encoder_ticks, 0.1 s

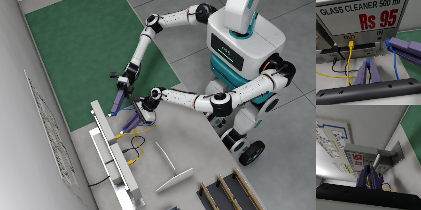R joints 47 52 -61 89 -144 -8 118, 678 -180 127, 81 58 -1, 0 -1 -100, 12. L joints 94 -5 -112 65 53 -53 -99, 674 -99 62, 73 -14 -67, -18 -98 1, 14. Torso joints 306. Base. Camera 933 684 1522, -27 -46 -85, -79 60 -8
2582,2634,1352,3057,415,1960,3389,12,3117,1990,779,2785,2655,1446,925,14,306,0,0,2048

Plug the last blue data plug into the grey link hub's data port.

2574,2609,1361,3040,416,1966,3371,0,3088,1962,774,2714,2652,1477,897,0,306,0,0,2048
